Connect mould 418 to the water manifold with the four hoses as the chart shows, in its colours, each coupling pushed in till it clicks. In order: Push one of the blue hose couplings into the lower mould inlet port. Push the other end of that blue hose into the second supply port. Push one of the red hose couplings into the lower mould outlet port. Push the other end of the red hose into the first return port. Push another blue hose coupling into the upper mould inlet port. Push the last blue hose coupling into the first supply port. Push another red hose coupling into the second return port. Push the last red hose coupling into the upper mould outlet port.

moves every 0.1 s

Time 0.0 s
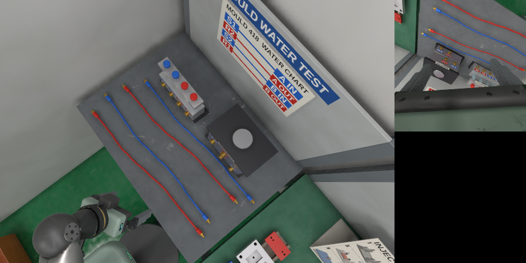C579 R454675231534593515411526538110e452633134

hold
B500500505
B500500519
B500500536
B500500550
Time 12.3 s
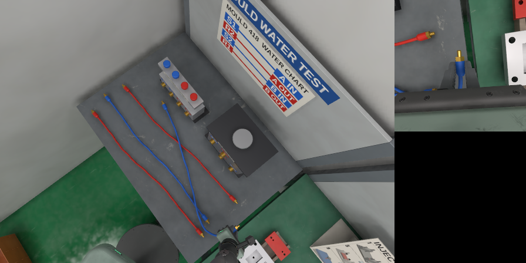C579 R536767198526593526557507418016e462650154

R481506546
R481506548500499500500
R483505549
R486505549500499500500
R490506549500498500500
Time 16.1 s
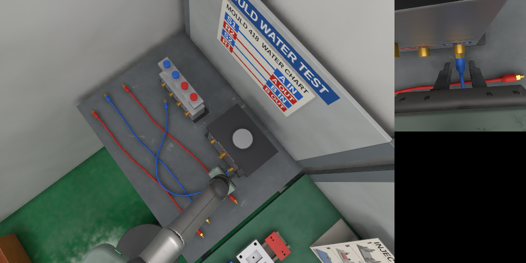C579 R531770253525593527561507421032e461665186

R479482505500495499500
R473489516500491498500
R468498527500488498500
R466503534499486497500
R465503536499485497500
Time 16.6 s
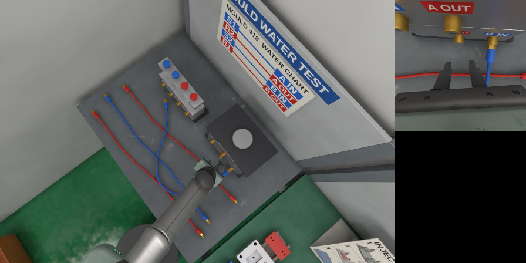C579 R516766264523592531575504433032e454662187

R465504536500485497500
R465505536500486497500
R465504536500486497500
R465504536500485497500
R466504536500486497500
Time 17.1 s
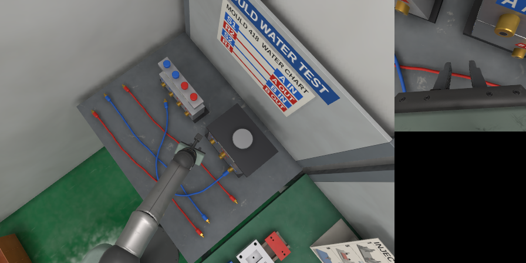C579 R497768284519591536590499457032e450667195

R464504536500486497500
R465504536500485497500
R466504536500485497500
R467505538500486497500
R470504539500486497500
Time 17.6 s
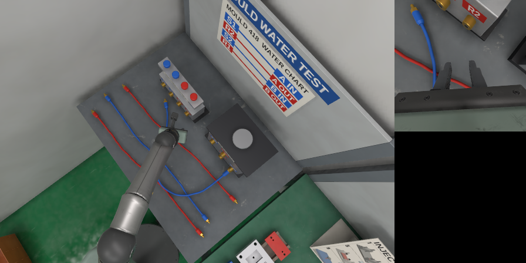C579 R478770305513591540598493484032e445675205

R474504542500485497500
R478504543500485497500
R479504543500486497500
R482504540500488498500
R487503530500491498500
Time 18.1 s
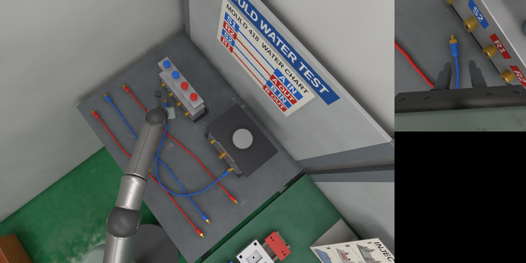C579 R466773329507591541599487510032e444696219

R492502519501494499500
R496500509501497499500
R500500503
hold
R500500500
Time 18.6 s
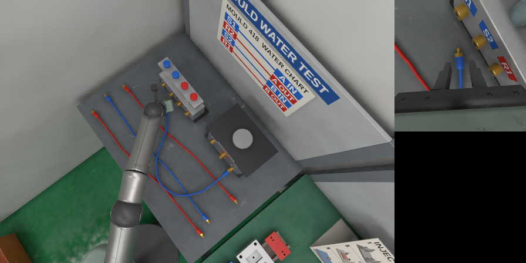C579 R464773334506591542598486516032e444703222

R500501501
R500505502500499500500
R501510504500498501497
R501515506
R500518506500499500500
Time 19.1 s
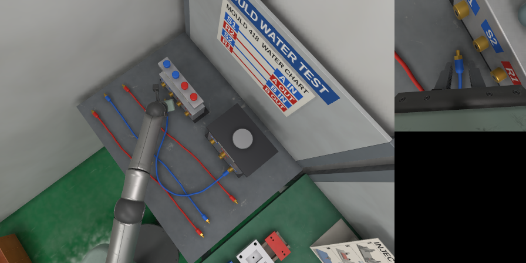C579 R464778336505591542597487518029e444709223

R499516504
R500510501
hold
R500501500
hold
R500500500500500500471
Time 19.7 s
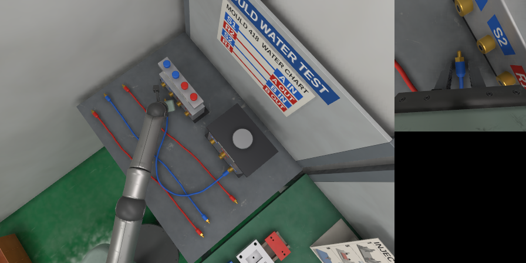C579 R464782337505591542597486518029e444712224

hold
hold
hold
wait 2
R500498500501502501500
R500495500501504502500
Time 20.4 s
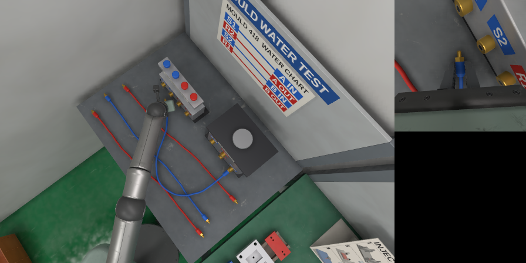C579 R464782337505590543598487517016e444712224

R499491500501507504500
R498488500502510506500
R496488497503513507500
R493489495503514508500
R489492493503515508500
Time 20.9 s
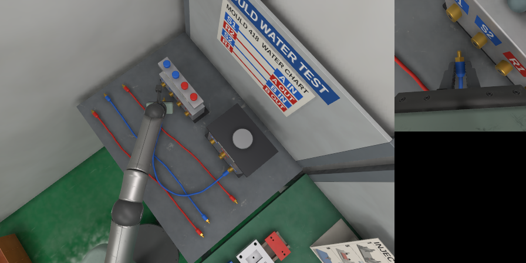C579 R462776336503589546600498496018e443704222

R487496491503515508500
R485498490503515508500
R485498489503515508500
R485498489503515509500
R486497491503515509500
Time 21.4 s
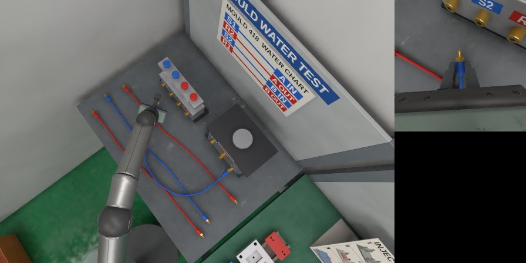C579 R454774330504586550594515468016e438691217

R489496495503515508500
R494495500503516508500
R501496505503516508500
R507497509503515508500
R511498512503515508500
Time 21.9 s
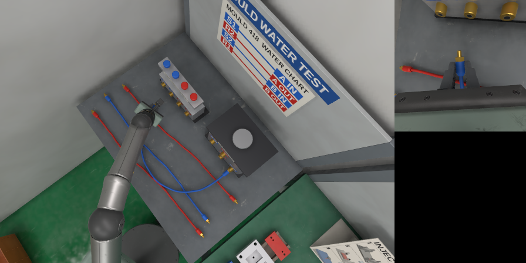C579 R452772331506584554576531443016e433689217

R514498513504515508500
R514499512504513507500
R512499509503511506500
R508499507502508505500
R505500504501505503500
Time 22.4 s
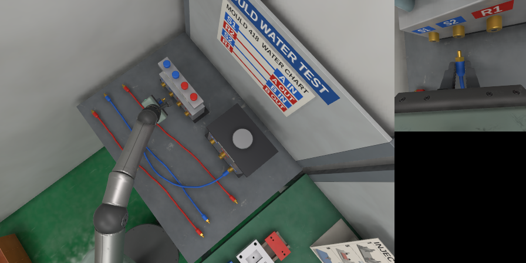C579 R459772337508582557557543430016e434694220

R503500502
R500500501500501500500
R500500500
hold
hold
hold
